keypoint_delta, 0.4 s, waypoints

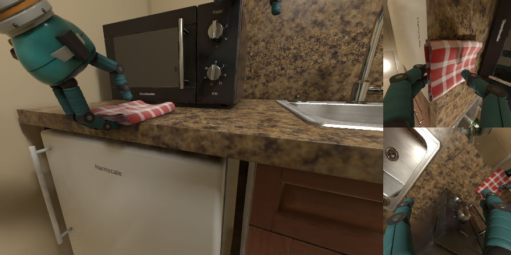R 127 -178 376, 0 100 0, -92 0 -39, 126, tips 0 -75 146, 12 74 147, -12 74 147. L -143 39 285, 26 74 63, 26 -68 69, 52, tips 0 37 146, 12 -32 147, -12 -32 146. Camera 970, 0 26 97, 100 0 0

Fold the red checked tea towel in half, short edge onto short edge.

R500500500 L500488502496510490503490509t500492500i500508500m500508500
